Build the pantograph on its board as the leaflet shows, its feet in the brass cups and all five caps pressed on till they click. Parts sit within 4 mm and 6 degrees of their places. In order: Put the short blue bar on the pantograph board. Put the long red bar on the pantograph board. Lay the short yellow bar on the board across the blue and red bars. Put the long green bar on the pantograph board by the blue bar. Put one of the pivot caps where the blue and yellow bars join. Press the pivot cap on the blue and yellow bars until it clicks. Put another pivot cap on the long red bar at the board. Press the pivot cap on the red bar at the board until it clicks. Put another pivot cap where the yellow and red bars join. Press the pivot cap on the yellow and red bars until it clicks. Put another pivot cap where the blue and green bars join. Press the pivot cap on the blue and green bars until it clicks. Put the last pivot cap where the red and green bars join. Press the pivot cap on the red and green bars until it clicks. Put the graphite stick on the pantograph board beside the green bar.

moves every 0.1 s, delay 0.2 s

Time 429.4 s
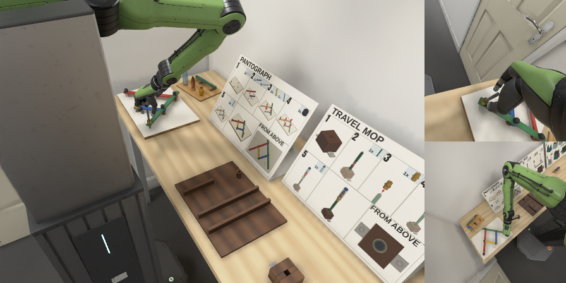C540 R435666492497600507406495534017t515525624i515569626m507544574r490540566e510567467

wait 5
R499499500
R499495500e500495500
R500487500e500488500
R500480500e500480501
R500474499e499476504
R500472499e498474506
R501472500e498475504
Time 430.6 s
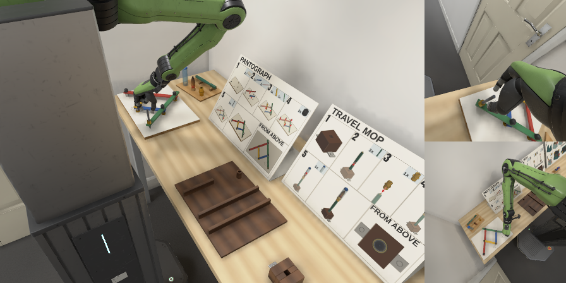C540 R435660492498600507406495534017t515525624i515569626m507544574r490540566e510559468

R502474500e499477502
R503475499e500478500
R503475499e500478499
R502474499e500477500
R502474499e500477501
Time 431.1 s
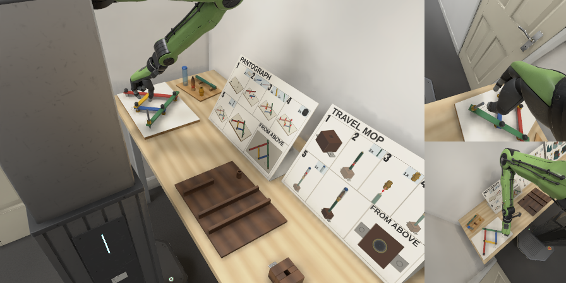C540 R435647492498600506406496534017t515525624i515569626m507544574r490540566e510546469

R502477499e501479498
R502483499e502484494
hold
hold
hold
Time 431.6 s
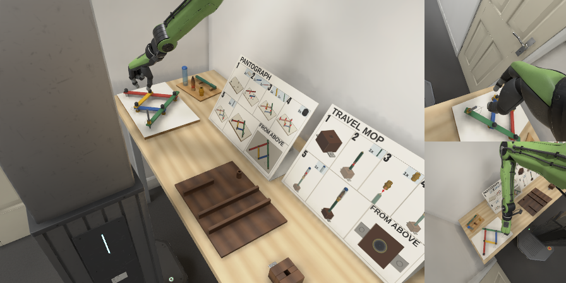C540 R435636492497600507406495534017t515525624i515569626m507544574r490540566e510537467

hold
hold
R494496493t500496501i500503500
R489492486i500504500
R485488481t500488500i500512500
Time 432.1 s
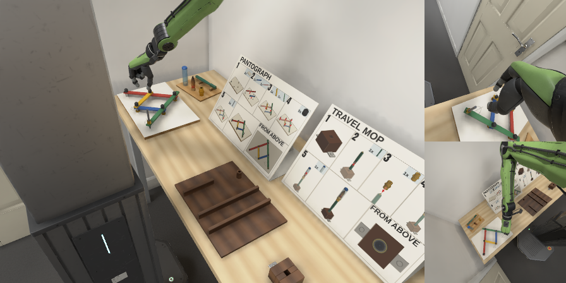C540 R435636492498600507406495534017t515524624i515569626m507544574r490540566e510538467

R484486479t500498500i500502500
R485486481t500492500i500507500
R488488485t500486500i500513500
R493492491t500478500i500522500
Rt501479499i501523498
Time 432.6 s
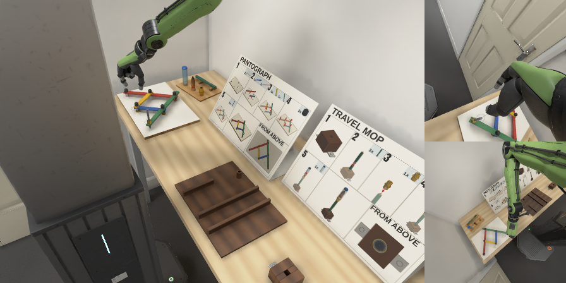C540 R427629482498600507406495534033t515514625i515580626m507544574r490540566e511539464

Rt501485498
Rt500493498
Ri500502499
hold
hold
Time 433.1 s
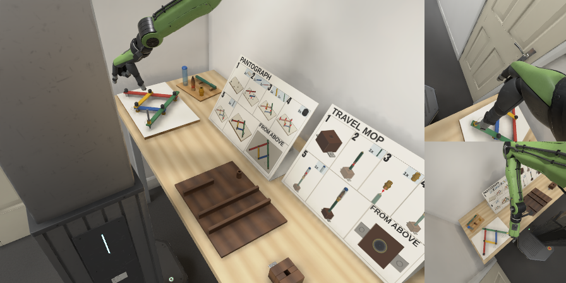C540 R426628480498600507406495534070t515489623i516604624m507544574r490540566e511539464

hold
hold
hold
hold
hold
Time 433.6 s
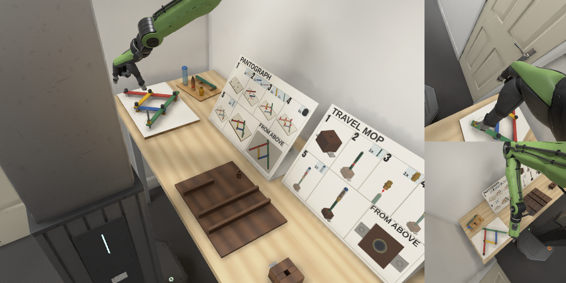C540 R426628480498600507406495534070t515488623i516602625m507544574r490540566e511539464

hold
hold
hold
hold
hold
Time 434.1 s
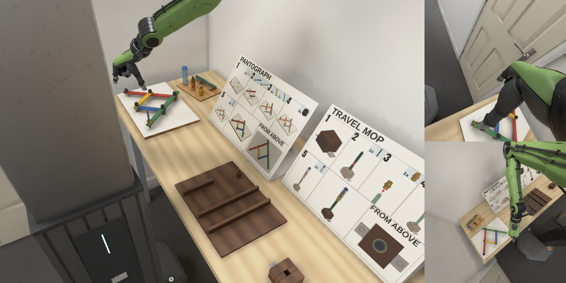C540 R426628480498600507406495534070t515488623i516602625m507544574r490540566e511539464

done
